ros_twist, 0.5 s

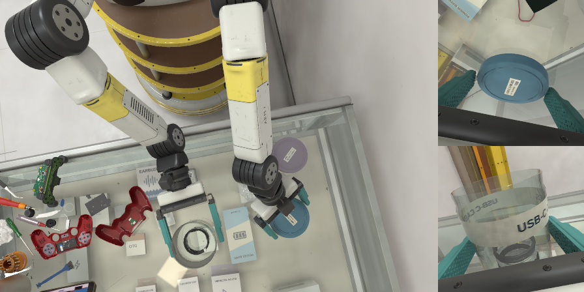R 847 -75 67, 98 10 -18, 11 -99 0, 110. L 830 168 19, 46 32 -83, -56 83 0, 110. Camera 767 5 974, -16 2 -99, 19 98 -1

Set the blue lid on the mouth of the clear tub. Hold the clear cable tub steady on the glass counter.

right_twist: {linear: {x: 0.005, y: 0.002, z: -0.002}, angular: {x: 0.00, y: 0.00, z: 0.00}}
right_gripper: {position: 0.080}
left_twist: {linear: {x: 0.003, y: 0.004, z: 0.000}, angular: {x: 0.00, y: 0.00, z: 0.00}}
left_gripper: {position: 0.080}
